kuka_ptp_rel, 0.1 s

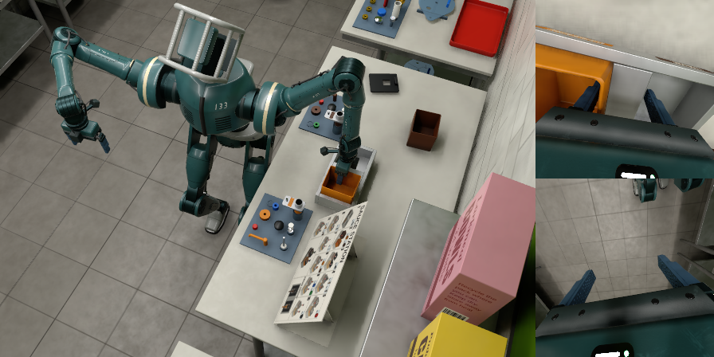R joints -6 117 25 117 -58 92 -145, 339 -341 298, 0 0 -100, 0 100 0, 110. L joints 6 137 -91 132 -45 7 -143, 52 498 49, 0 0 -100, -99 11 0, 72. Torso joints 365. Base. Camera 1078 537 1679, -49 -16 -86, -29 96 -2

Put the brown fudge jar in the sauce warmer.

L: PTP_REL {A1 0.14, A2 0.27, A3 -0.02, A4 0.12, A5 0.00, A6 0.19, A7 -0.03}
